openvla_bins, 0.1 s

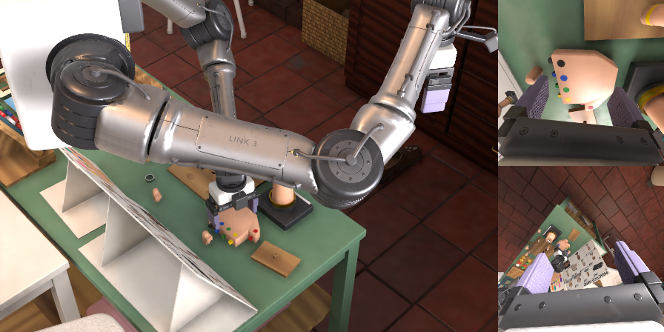R 302 -139 1275, 2 72 69, 14 69 -71, 94. L -38 111 1748, 2 72 70, 87 -36 35, 90. Camera 1350, -2 -72 -69

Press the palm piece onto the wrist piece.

128 128 128 128 128 128 255 125 129 125 128 147 145 244
